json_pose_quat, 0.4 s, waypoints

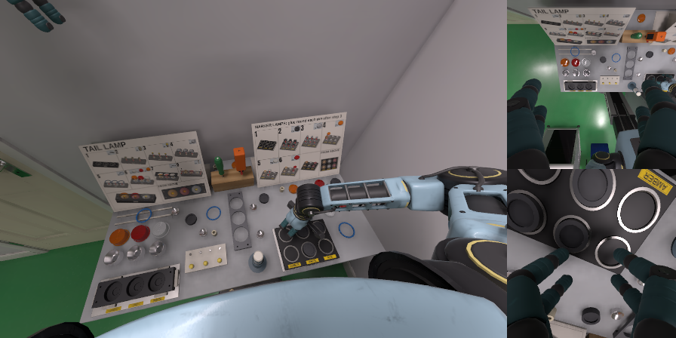R 295 -200 73, 0 0 -100, -45 90 0, 50, tips 19 -33 131, 19 33 131, -19 33 131, -19 -33 131. L 490 285 646, 0 0 -100, 0 -100 0, 112, tips 19 66 131, 19 -66 131, -19 -66 131, -19 66 131. Base. Head -10 54. Camera 126 -14 713, 58 -11 -81, -18 -98 0
{"right": {"position": [0.295, -0.200, 0.073], "rotation": [0.002, 0.229, -0.973, 0.001], "gripper": 0.050, "thumb": [0.019, -0.033, 0.131], "index": [0.019, 0.033, 0.131], "middle": [-0.019, 0.033, 0.131], "ring": [-0.019, -0.033, 0.131]}, "left": {"position": [0.490, 0.285, 0.646], "rotation": [0.000, -1.000, 0.000, 0.001], "gripper": 0.112, "thumb": [0.019, 0.066, 0.131], "index": [0.019, -0.066, 0.131], "middle": [-0.019, -0.066, 0.131], "ring": [-0.019, 0.066, 0.131]}, "base": [0.000, 0.000, 0.000], "head": [-0.183, 0.942]}

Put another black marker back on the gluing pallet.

{"right": {"position": [0.451, -0.125, 0.052], "rotation": [0.002, 0.262, -0.965, 0.003], "gripper": 0.051, "thumb": [0.019, -0.034, 0.131], "middle": [-0.019, 0.033, 0.132]}, "left": {"position": [0.490, 0.286, 0.646]}}
